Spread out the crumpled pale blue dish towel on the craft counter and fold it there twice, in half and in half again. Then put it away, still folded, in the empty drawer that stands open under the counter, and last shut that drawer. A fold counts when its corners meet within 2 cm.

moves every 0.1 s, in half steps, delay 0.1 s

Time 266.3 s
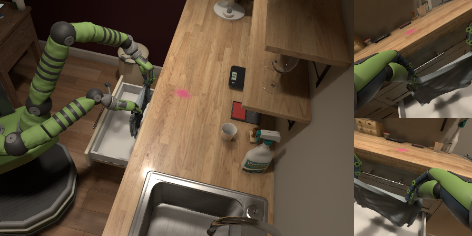C552 R476823501527591533596479479000t512536646i526542644m507551645e362796429 L490823554512597481408518534001t513472647i522457644m510456645e402723521

R499556494e500558502 L498554500e506558499
R499558494e500558502 L498554500e506558499
R499556494e500558502 L500554500e506558499
R499556494e499558504 L500554500e506560499
R501556496e499558504 L500554500e504560499
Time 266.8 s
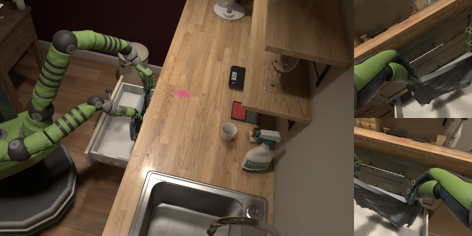C552 R476834501527591533596479479000t512536646i526542644m507551645e362807429 L490834553512597481408518534001t513472647i522457644m510456645e402734521

R501558496e499560504 L500554500e504560499
R501556496e499558504 L500550502e504560501
R499550496e499556506 L500546502e500558500
R499540494e499548506 L500538502e498552500
R499532494e499538506 L500530500e500542500
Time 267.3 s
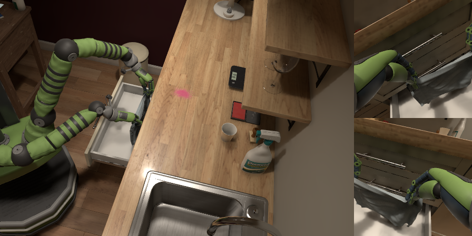C552 R476845501527591533596479479000t512536646i526542644m507551645e362818429 L490844554511597481408518534001t513472647i522457644m510456645e401745521

R499522494e499526504 L500520500e502528498
hold
hold
hold
R501502496
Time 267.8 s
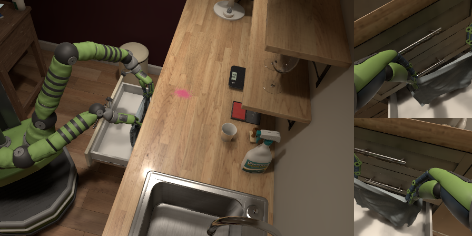C552 R476848501527591533596479479000t512536646i526542644m507551645e362823429 L490848553512597481408518534001t513472647i522457644m510456645e401751521

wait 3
R501512496 L500508500
R501524494 L500520502
R501546494 L498542502
R499564496500502502500 L496562503502500502500
R492580497499502506500 L490578503503500504500
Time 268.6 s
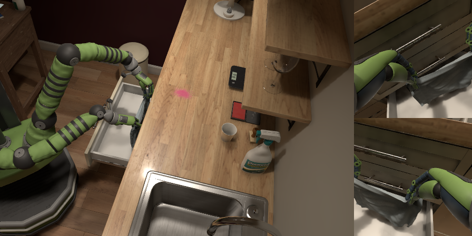C552 R476852501527591533596479479000t512536646i526542644m507551645e362824429 L490851554512597481408518534001t513472647i522457644m510456645e403752521

R484588498501502508500 L483588506505500509500
R472592500503502510500e505548478 L471592508505500511500
R464594501502500512500e503552474 L462592509504500513500
R451592504502500516500 L450590512506502513500
R441588506504500519500 L442586513506502515500
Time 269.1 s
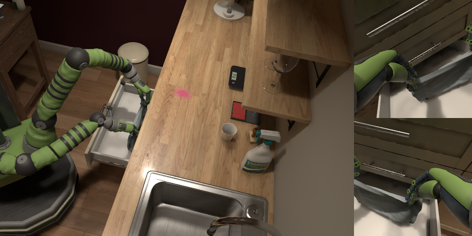C552 R472869502522592534597485479000t512536646i526542644m507551645e363831425 L485868555506598483407511534001t513472647i522457644m510456645e412756521

R432584509503502521500 L431584515508502517500
R426584511503502521500 L427582517508500519500
R424582510503502523500 L423580518508500519500
R424578512503500523500e497520473 L423578518508500519500
R428574509503500521500e497518479 L427572517506500517500
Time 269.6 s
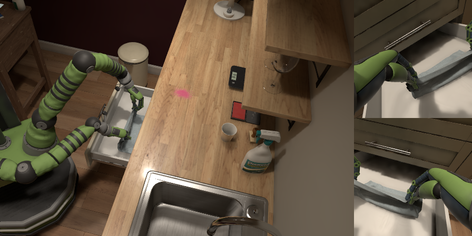C552 R459885505510593536598498478000t512536646i526542644m507551645e362839419 L472885558495599487406499535001t513472647i522457644m510456645e418761521

R432568509504500519500e498516482 L431566515506500517500
R436560508502500518500e498504484 L438558514506502515500
R441554506502500516500e500494488 L442552513506502515500
R447548507502500516500 L446546513506502513500
R451542506502502514500 L450540514504500513500
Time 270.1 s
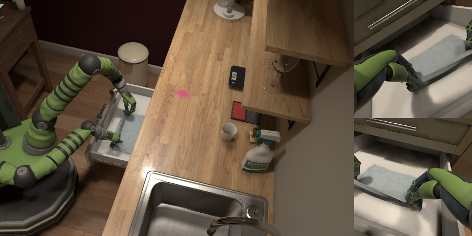C552 R445897508499592539597510479000t512536646i526542644m507551645e362841415 L459897561485598491407489535001t513472647i522457644m510456645e424766523

R461536503500502512500 L458534511505500511500
R469528502501502508500 L469526508
hold
R490508497 L491506505502502502500
R497504496500500502500
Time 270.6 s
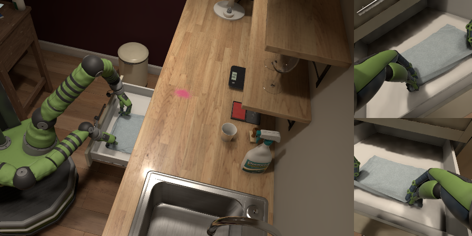C552 R439903510493591540596517478000t512536646i526542644m507551645e361842413 L452903562479598493407483534001t513472647i522457644m510456645e427769524

R499502496 L498500502
hold
Rm499486493
Rt505531494 Lt504465495
R503500494t504519498i494491494m499493496 L504498501t503476498i498509494m496507495
R507500495t503498501i497508498m499504498 L508498501t502495500i501490500m497491498
Rt503483501i497518500m499512499 Lt502509500i503481500m498483499
